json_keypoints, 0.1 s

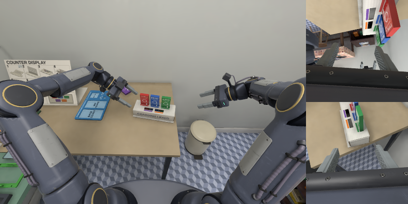R 506 -233 998, 26 74 -62, 94 -34 -1, 76. L 517 128 986, -12 -73 -67, 94 -29 16, 76. Base. Head 2 47. Camera 53 2 1467, 68 2 -73, 3 -100 0
{"right": {"points": [474.3, -321.7, 1072.9, 460.3, -216.9, 998.5, 550.7, -249.7, 997.4]}, "left": {"points": [531.4, 215.7, 1066.1, 562.7, 113.5, 993.4, 472.0, 141.5, 978.5]}, "base": [0.0, 0.0, 0.000], "head": [0.030, 0.822]}

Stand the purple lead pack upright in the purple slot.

{"right": {"points": [474.3, -321.9, 1072.9, 460.2, -217.1, 998.5, 550.6, -249.9, 997.4]}, "left": {"points": [540.8, 233.1, 1060.7, 566.3, 130.0, 987.1, 473.2, 153.7, 984.2]}}
